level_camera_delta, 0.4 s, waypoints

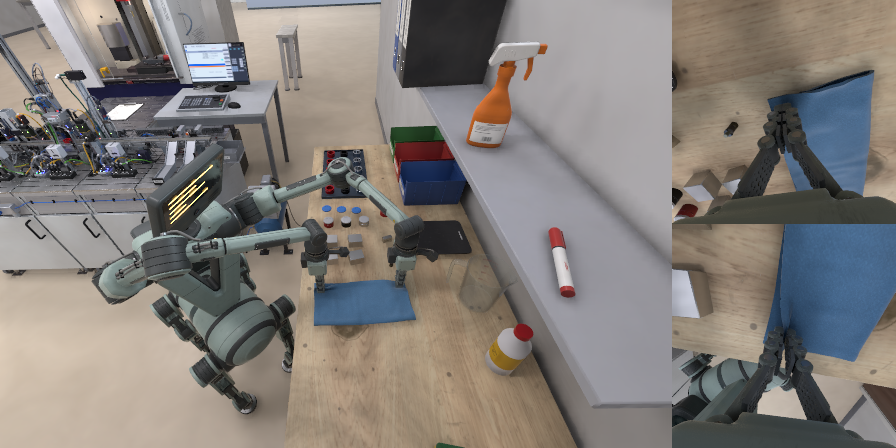R -76 801 558, 0 100 0, 2 0 -100, 3. L 175 802 570, 0 100 0, 2 0 -100, 0. Camera 826, -2 69 73, 100 4 0

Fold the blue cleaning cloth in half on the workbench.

R500500500500500500497 L502489507500500500528
